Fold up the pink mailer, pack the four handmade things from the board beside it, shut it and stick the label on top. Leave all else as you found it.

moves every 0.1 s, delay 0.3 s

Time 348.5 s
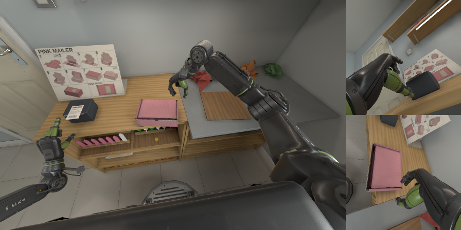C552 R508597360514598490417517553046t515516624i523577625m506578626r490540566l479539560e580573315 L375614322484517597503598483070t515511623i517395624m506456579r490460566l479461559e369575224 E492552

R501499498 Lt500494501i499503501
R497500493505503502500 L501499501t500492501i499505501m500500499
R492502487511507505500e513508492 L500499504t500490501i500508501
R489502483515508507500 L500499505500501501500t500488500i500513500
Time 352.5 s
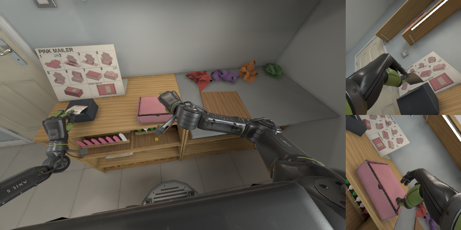C552 R493603348494588546442459570047t515516624i523577625m506578626r490540566l479539560e584590305 L386602338486522597502598478000t515461624i518450625m506456567r490460559l479461554e368575228 E492552

R511494516487491494500 L546494508
R512493516486491494500 L548499509499502500500i500508497m500499498r499499499l500499499
R512493516486491494500 L548501510499502500500e515528518
R512493516487491494500 L548501510499502500500e518528520
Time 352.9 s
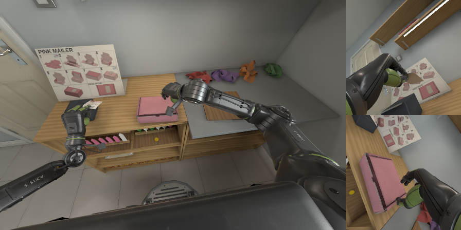C552 R497601354498595530430478567046t515516624i523577625m506578626r490540566l479539560e587582308 L404599341488523596502597477000t515461624i518451625m506456564r490459557l479460552e370580231 E492552

R512494516487490493500 L548500510t502489497r500499499l500499499e521529520
R512494516487490493500 L548500509499501500500e523527520
R512495516487491493500 L548499509499502500500
R512494515488491494500 L548499508499502500500
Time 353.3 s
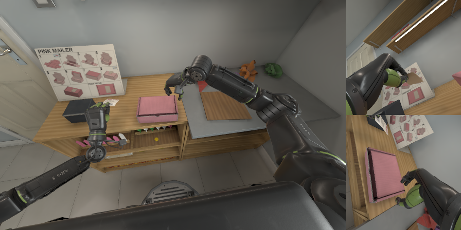C552 R502599361505599510420498560046t515516624i523577625m506578626r490540566l479539560e586573312 L424600346490525596502597475000t515461624i517451625m506455563r490458557l478459551e377593238 E492552

R508495510492493496500 L547500508499502499500
L547501509498502499500
R501499499 L547501509e532518523
L547500508499501500500e533515524
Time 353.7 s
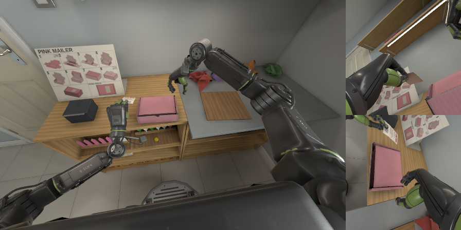C552 R508597368514599492413516546046t515516624i523577625m506578626r490540566l479539560e580567316 L445600350492527596501596473000t515461624i517450625m506455563r490458556l478458551e389605247 E492552

L545501507499502500500
L541502507
L536503504
L532503502
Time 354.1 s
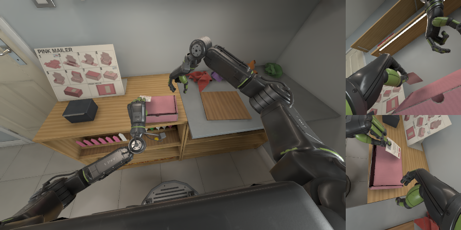C552 R508596368515599492412517545046t515516624i523577625m506578626r490540566l479539560e578566317 L466601354494529596501596471000t515461624i517450625m506455563r490458556l478458551e403613256 E492552

L520502500
L507500499
L500499499
hold
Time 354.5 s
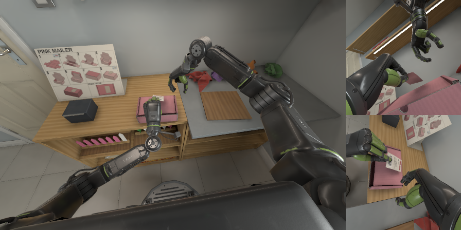C552 R508596368515599492412517545046t515516624i523577625m506578626r490540566l479539560e578566317 L481602356495529596501596471000t515461624i517450625m506455563r490458556l478458551e417618262 E492552

hold
hold
L499499499
R498499499 L498499499
hold
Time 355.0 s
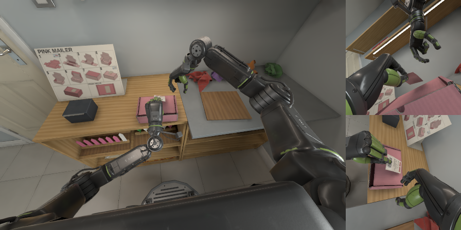C552 R508597368515599492412517545046t515516624i523577625m506578626r490540566l479539560e578566317 L482603356495529596501596471000t515461624i517450625m506455563r490458556l478458551e419618262 E492552

hold
hold
R483505500 L500502500498498495500t503489496i501507497r500499500
R467512502 L500504500496496490500
R465515501 L500505500495496490500e512504500
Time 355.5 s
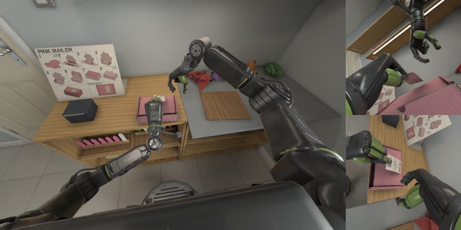C552 R507597368515599492412517545046t515516624i523577625m506578626r490540566l479539560e578566317 L482603356495529596501596471000t515461624i517450625m506455563r490458556l478458551e419618262 E492552

R472514498500499500500 L500504499495497494500
R478513496 L501502498495499497500
R482513495 L501502498494500499500t503492497i502509497
R487514495 L501502499495500500500
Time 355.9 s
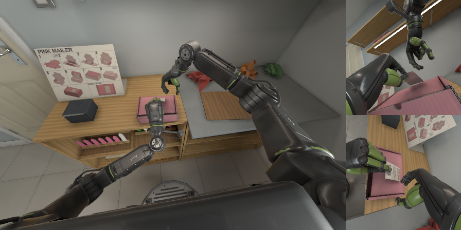C552 R497601369515599491412517545046t515516624i523577625m506578626r490540566l479539560e569567319 L482605356495534594513593466000t515460624i517449625m506455563r490457556l478458551e423620261 E492552

R491515496 L500502499496500500500
R496516498 L500501499497500499500
R499515498 L500500499497500500500
R501509498
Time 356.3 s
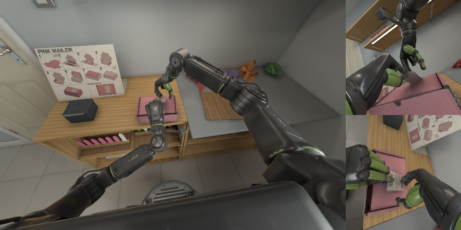C552 R489608367515599491412517544046t515516624i523577625m506578626r490540566l479539560e563570320 L482606356495542591515590459000t516460624i517449625m506455563r490457556l478458551e424620261 E492552

L500499499
Ri501502501
Ri501503501
Lt501493498i500506498
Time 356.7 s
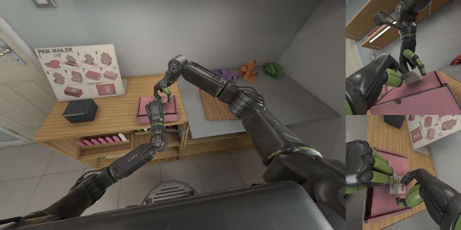C552 R487612367514599492412516544045t515516624i523576625m506577625r490540566l479539560e563573319 L482607356495546589515588455000t516461624i518450625m506455563r490457556l478458551e424620261 E492552

Ri501504501m500503501 Lt500497499i500502499
Lt500501500i500499500
Ri501504501 Lt500503500i500496500
Ri501505501 Lt501504500i500492501
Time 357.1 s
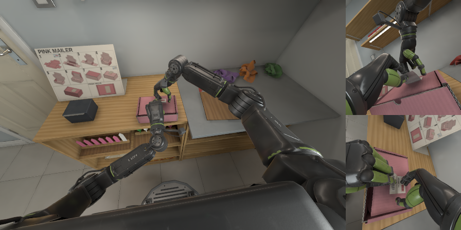C552 R487612367513599493412515544045t515516624i523576625m506576625r490540566l479539560e563573319 L482607356495546589515588456000t516461624i518450625m506455563r490457556l478458551e424620261 E492552

Rm501503501 Lt500509500i498481501m500501505r500502504l500502504
Lt500510500i497483501m500502507r500501503l500501503
Ri501506500 Lt500510500i498492499m500502507r500502507l501502506
Rm500504501 Li499500499m500500502r500500504l501500503
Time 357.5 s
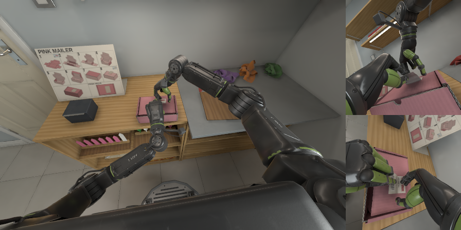C552 R487612368513599493412515544045t515516624i524576625m506577625r490540566l479539560e563573319 L482607356495546589515588456000t515464624i518450625m506455563r490457556l478458551e424620261 E492552

Lm500500502r500500504l500500503
R501506498 Lm500500502r500500502l500500502
Ri501506501m500504502 Lt501500500r500500502
Ri501507501 Lt502499500m500500502
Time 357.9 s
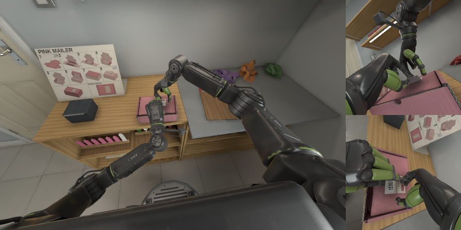C552 R487612368513599493412515544045t515516624i524576625m507577625r490540566l479539560e563573319 L482607356495546589515588456013t514475624i515436626m506458570r490459562l478460556e424620261 E492552

Lt502498500r500501501l500500501
Lt502498500m500499502r500501501
Lt502498500
Lt501498501l501501501
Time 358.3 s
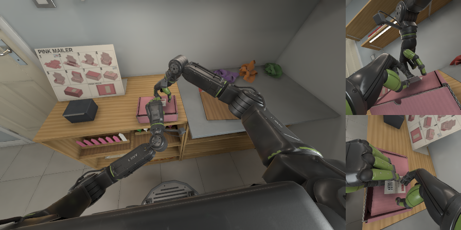C552 R487612368513599493412515544046t515516624i524577625m506577625r490540566l479539560e563573320 L482607356495546589515588456013t514475624i515436626m506458572r490459565l478460558e424620262 E492552

Ri500508501 L500500500
Rm500505502 L501500500t501498500
Lm500500501
hold
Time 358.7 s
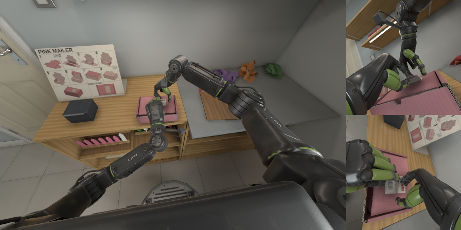C552 R487612368513599493412515544046t515516624i524577625m506577625r490540566l479539560e563573320 L482607356495546589515588456012t515473624i515437626m506457574r490460566l478460559e424620262 E492552

Ri501508500
hold
L500499496t502501500i500499500
L500497489
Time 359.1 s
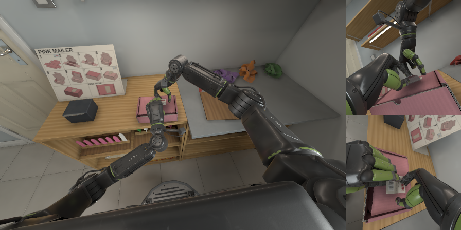C552 R487612368513599493412515544046t515516624i523577626m506578625r490540566l479539560e563573320 L482607356495546589515588456009t515471624i515437626m506457574r490460566l479461560e424620262 E492552

L500496483t502502500
L500496481t499499500
L502498478
Ri501505500 L505501475e500504487
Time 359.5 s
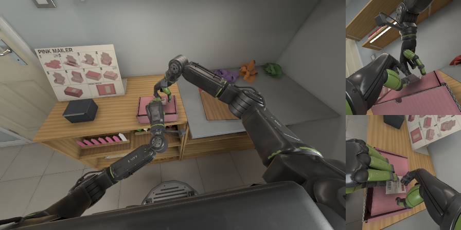C552 R487612368513599493412515544047t515516624i524579625m506578625r490540566l479539560e563573319 L482607353495546589515588455011t517472624i515436626m506457575r490460566l479461560e424621259 E492552

L506505473e500504486
L506509474e501505485
Ri501504500m500505501 L505516480e501505486
L505524489e502503490
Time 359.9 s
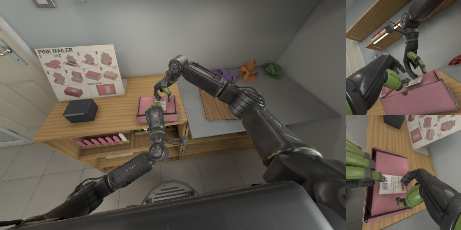C552 R487612368513599493412515544047t515516624i524579625m506578625r490540566l479539560e563573320 L484606344495546589515588455010t516471624i515436626m506457575r490460566l479461560e423623255 E492552

Ri501503501 L504528497e502502494
L502526503e503501498
Ri500502501 L501521507e503500501
L499513509e502499504
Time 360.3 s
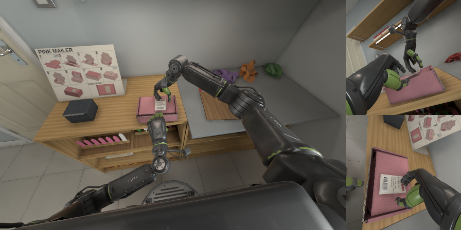C552 R487612368513599493412515544047t515516624i524580625m506578625r490540566l479539560e563573320 L486614336495546589515588456010t515471624i515436626m506457575r490460566l479461560e423625249 E492552

Rm500504501 L498507508
Ri501502500
Ri501501500 Li499496501
Rm500503501 L499500503i499495501
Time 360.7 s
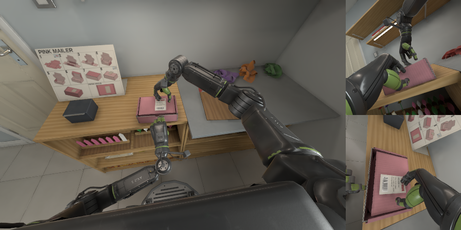C552 R487612368513599493412515545048t515516624i524579626m506579625r490540566l479539560e563573320 L487623338495545589516588456009t515471624i516438625m506457575r490460566l479461560e424625249 E492552

Ri501500500 Li499494501
R501507495m500503501 Li499493501
R502507488 Li499493501
R502507483i500500501m501502501e509502498 Li498492502
R503506482i500499500 Li498492502
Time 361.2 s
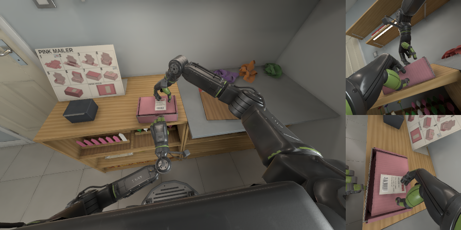C552 R487612368513599493412515545048t515516624i524579625m506579625r490540566l479539560e563573320 L487624339495545589515588456008t515471624i516439624m506457575r490460566l479461560e424625250 E492552

R503506481 Li498491502
R502507481i501498500m501500500
R502507481m501499500
R502506482 Li498491502
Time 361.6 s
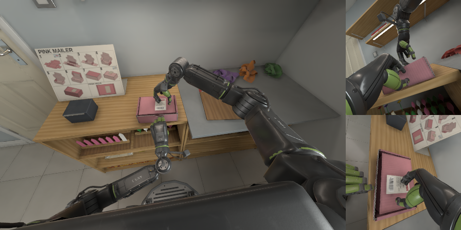C552 R488612362513599493412515545049t515516624i523579625m506580626r490540566l479539560e566573319 L487624339495545589515588456009t515471624i515438625m506457575r490460566l479461560e424625249 E492552

R502505482i501499500m501500501 Li498490502
R502504482m500500501
R502504486
hold
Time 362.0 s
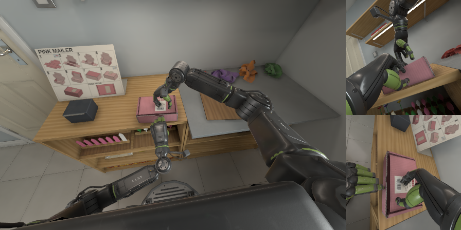C552 R488613355513599493412515545047t515516624i524578625m507578625r490540566l479539560e570575318 L487624339495546589515588456009t515471624i515437625m506457575r490460566l479461560e424625249 E492552

Ri500501500
R501503498
hold
R501496498
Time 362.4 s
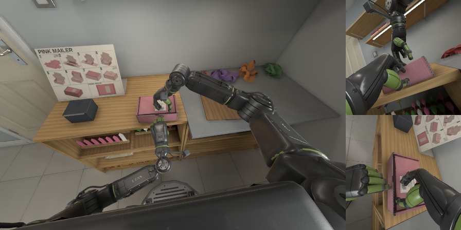C552 R488613351514599493412515545046t515516624i524577625m506577625r490540566l479539560e571576317 L487624339495546589515588455010t515471624i515436626m506457575r490460566l479461560e424625249 E492552

R502484498i499501500
R508475504 Li500497500
R519476512 Li500501499
R526479518m500499499 Li500503499
R528481521 Li501505499
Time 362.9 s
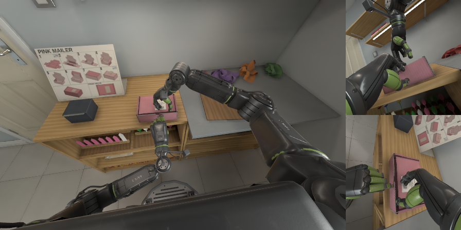C552 R489610350514599492412517544047t515516624i524578625m507578626r490540566l479539560e571574317 L487624339495546589515588456013t515471624i514429627m506457575r490460566l479461560e424625249 E492552

R529481522 Li501505499
R529483521
R521486516 Li500502500
R510493507
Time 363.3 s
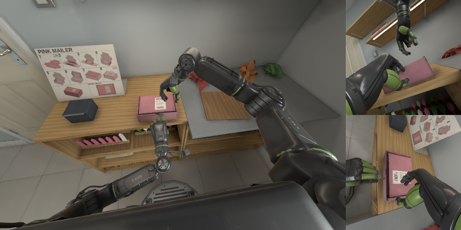C552 R500600359515599492412517544046t515516624i523578625m507577625r490540566l479539560e578568317 L486624339495546589515588456011t515471624i515433626m506457575r490460566l479461560e424625249 E492552

hold
hold
hold
hold
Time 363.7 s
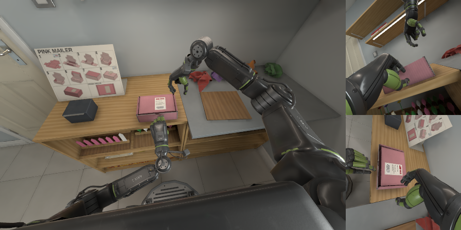C552 R508596364515599491412517544046t515516624i523578625m507577625r490540566l479539560e579566317 L486624339495546589515588456010t515471624i515435625m506457575r490460566l479461560e424625249 E492552

R480507502e485500505 L498499500
R461515505500498500500e468500510 L497500500
R455519507e462504509 L496501501
R457519508501498500500 L496501501
R463521505501498500500 L497500500
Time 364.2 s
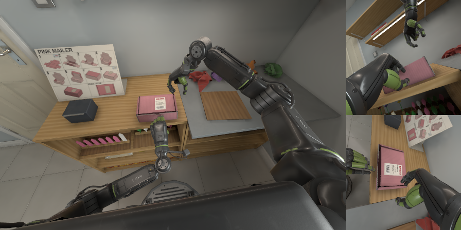C552 R502598365515599491412517544046t515516624i523578625m507577625r490540566l479539560e572566319 L486624339495546589515588456010t515471624i515435625m506457575r490460566l479461560e423625249 E492552

R472521502 L498500500
R484520499
R495517497
R501510490
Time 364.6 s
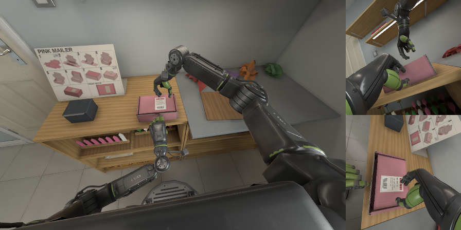C552 R487606368515598492410517541046t515516624i523578625m507577625r490540566l479539560e561568321 L485624340495546589515588456010t515471624i515435625m506457575r490460566l479461560e424624249 E492552

R504505482
R504504478i501501500
R504504478m500501501
R503503478i502501501
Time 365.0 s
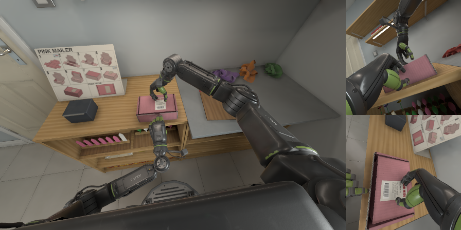C552 R482612367515599493410516541046t515516624i523577625m507577625r490540566l479539560e558572320 L485625340495546589515588456010t515471624i515435625m506457575r490460566l479461560e423624249 E492552

R503503478m500502501
R504503477
R504502479
R502494487
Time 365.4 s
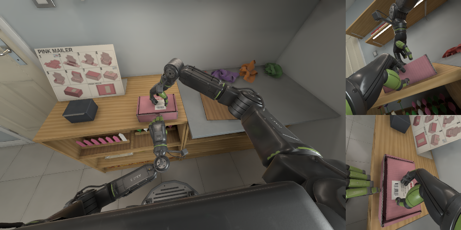C552 R483612359514599493410516541046t515516624i524578625m506577625r490540566l479539560e563574319 L485625340495546589515588456010t515471624i515435625m506457575r490460566l479461560e423624249 E492552

R501486498e499489504
R506485515i499499500
R512490528m500499499
R515494534
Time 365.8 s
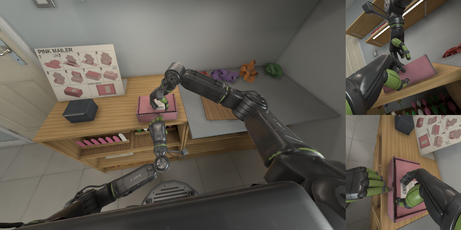C552 R484612352515599493410516541047t515516624i525578626m506579626r490540566l479539560e567575318 L485625340495546589515588456010t515471624i515435625m506457575r490460566l479461560e423624249 E492552

R514497534m500499500
R511503525
R507509514
R504513505
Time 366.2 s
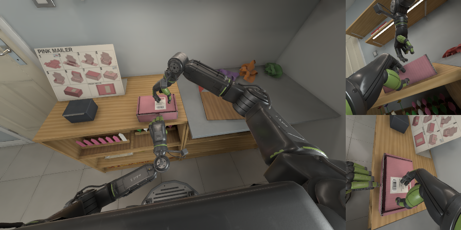C552 R489607364515599492410517541046t515516624i524578626m506578625r490540566l479539560e565570320 L485624340495546589515588456010t515471624i515435625m506457575r490460566l479461560e423624249 E492552

R502513498
R502508489
R503506481i500501500
R504506478i501501500m500501500
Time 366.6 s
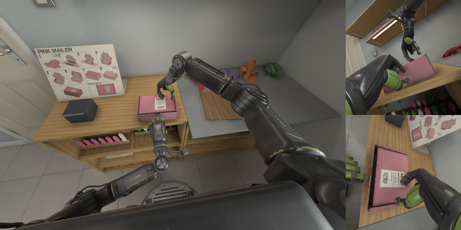C552 R492611370515599492410517541046t515516624i524578626m506578625r490540566l479539560e565571319 L485624340495546589515588456010t515471624i515435625m506457575r490460566l479461560e423624249 E492552

R504505477
R503505477
R503505477i501501500
R503504477
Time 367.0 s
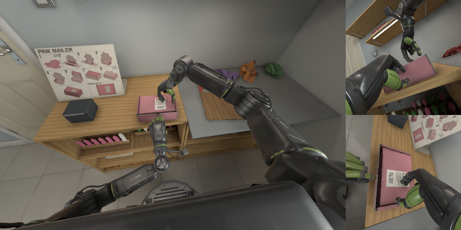C552 R492612365514599494410515541046t515516624i523577625m506577625r490540566l479539560e569573318 L485624340495546589515588456010t515471624i515435625m506457575r490460566l479461560e423624249 E492552

R502503478e509500497
R501495487i501501500
R502485497m500501501
R507476507
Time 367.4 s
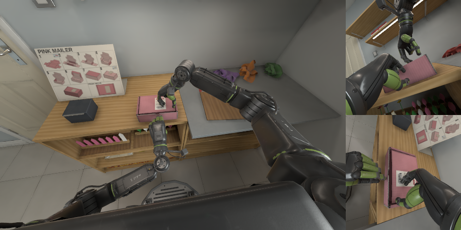C552 R493612356514599494410515541046t515516624i523577625m506577625r490540566l479539560e574575316 L485624340495546589515588456010t515471624i515435625m506457575r490460566l479461560e423624249 E492552

R515471513i500499500
R521470515
R524471515m500499499
R527476514
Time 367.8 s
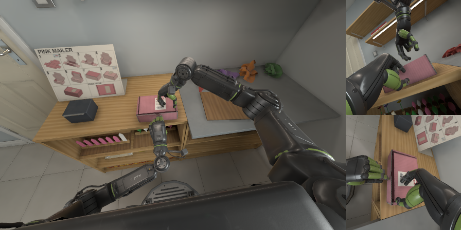C552 R495607354515599493410517541047t515516624i524578625m506578626r490540566l479539560e575572317 L485625340495546589515588456010t515471624i515435625m506457575r490460566l479461560e423624249 E492552

R532481513
R534482513
R532483512
R520490507
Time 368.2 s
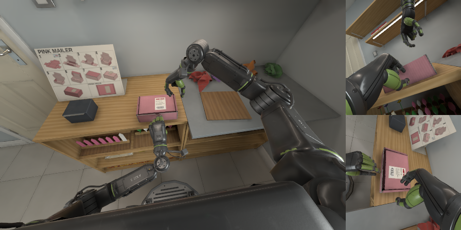C552 R505596361515599492410517541046t515516624i524577625m506578625r490540566l479539560e580566317 L485625340495546589515588456010t515471624i515435625m506457575r490460566l479461560e423624249 E492552

R506496502
hold
hold
hold
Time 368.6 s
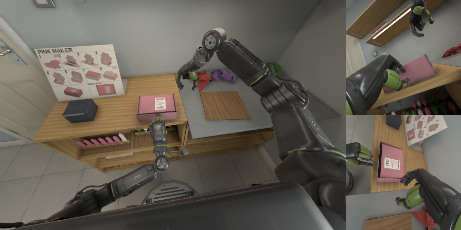C552 R518590366515599492410517541046t515516624i524577625m506577625r490540566l479539560e585563315 L485625340495546589515588456010t515471624i515435625m506457575r490460566l479461560e423624249 E492552

hold
hold
L499498499
hold
hold
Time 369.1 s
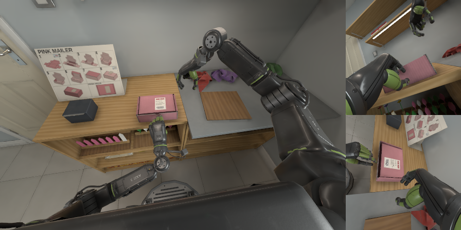C552 R518590366515599492410517541046t515516624i524577625m506577625r490540566l479539560e585563315 L485625340495546589515588456010t515471624i515435625m506457575r490460566l479461560e423624249 E492552

hold
R513496492t500494500i499506500m500506500 L496494481t500501500i500499500
R526493485 L491487465t500506500i500494500
R531493480t500489500i500511500m500511500 L478483466
R530494480t500495500i500504500m500505500 L466482477t500505500i500495500e465489484
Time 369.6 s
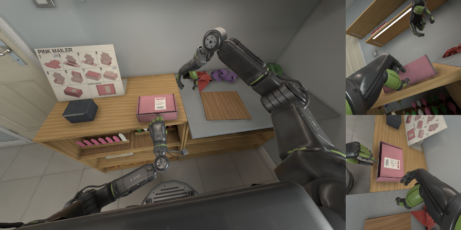C552 R518590366515599492410517541046t515516624i524577625m506577625r490540566l479539560e585563315 L485624340495546589515588456010t515471624i515435625m506457575r490460566l479461560e423624249 E492552

R529495482t500488500i500511500m500511500 L459482483t500507500i500493500e460484486
R526496485 L458482485t500505500i500495500e460481485
R516497490m500507500 L458481486t500512500i500489500e461478485
L458478487t500505500i500496500e461474486
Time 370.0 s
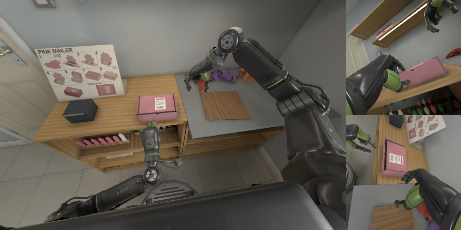C552 R530587359515599493410517541065t515507624i524587625m506587625r490540566l479539560e597563308 L475618328495546589515588455018t515476624i515430625m506457575r490460566l479461560e412622241 E492552

L458478489t500514500i500486500e462469487
L461479490t500511500e465467487
L477486494e480479492
L493495497e495494498
